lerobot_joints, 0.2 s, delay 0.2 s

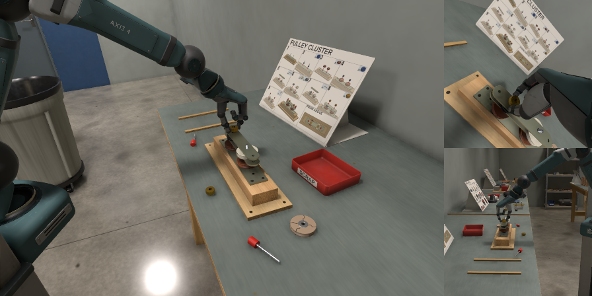R joints 54 20 105 18 0, 411 -458 129, 0 0 -100, 59 -81 0, 10, tips 11 29 124, 18 64 125, 7 45 70. Torso joints 580. Base. Camera -323 -593 505, 84 20 -51, 19 -98 -7
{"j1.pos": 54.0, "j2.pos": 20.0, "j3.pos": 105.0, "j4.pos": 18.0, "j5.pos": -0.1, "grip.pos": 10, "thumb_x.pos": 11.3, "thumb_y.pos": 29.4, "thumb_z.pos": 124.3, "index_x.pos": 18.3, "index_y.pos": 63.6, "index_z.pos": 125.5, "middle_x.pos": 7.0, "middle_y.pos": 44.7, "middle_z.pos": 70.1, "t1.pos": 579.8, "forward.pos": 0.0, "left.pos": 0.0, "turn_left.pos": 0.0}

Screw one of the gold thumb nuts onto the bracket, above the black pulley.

{"j1.pos": 54.0, "j2.pos": 19.9, "j3.pos": 105.0, "j4.pos": 18.1, "j5.pos": 0.0, "grip.pos": 17, "thumb_x.pos": 14.7, "thumb_y.pos": 24.4, "thumb_z.pos": 124.3, "index_x.pos": 15.2, "index_y.pos": 68.2, "index_z.pos": 125.5, "middle_x.pos": 6.9, "middle_y.pos": 44.7, "middle_z.pos": 69.4, "t1.pos": 579.9, "forward.pos": 0.0, "left.pos": 0.0, "turn_left.pos": 0.0}
